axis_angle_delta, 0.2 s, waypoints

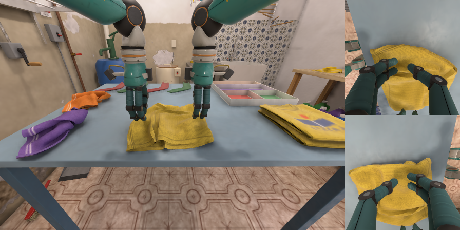R 550 -80 69, 1 0 -100, -100 0 -1, 19, tips 0 -19 146, 12 18 147, -12 18 147. L 538 95 69, 0 0 -100, 99 -10 0, 20, tips 0 19 145, 12 -18 147, -12 -18 147. Base. Head 0 29. Camera 199 0 247, 88 0 -48, 0 -100 0

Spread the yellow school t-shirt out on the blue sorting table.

right position: -0.4 -0.5 -0.2; rotation: 0.00 1.00 0.00 0.5; gripper: 1.9; thumb: 0.0 0.0 0.0; index: 0.0 0.0 0.0; middle: 0.0 0.0 0.0
left position: -0.5 -0.6 -0.3; rotation: 0.01 0.03 1.00 5.9; gripper: 2.0; thumb: 0.0 0.0 0.0; index: 0.0 0.0 0.0; middle: 0.0 0.0 0.0
base: 0.0 0.0 0.0
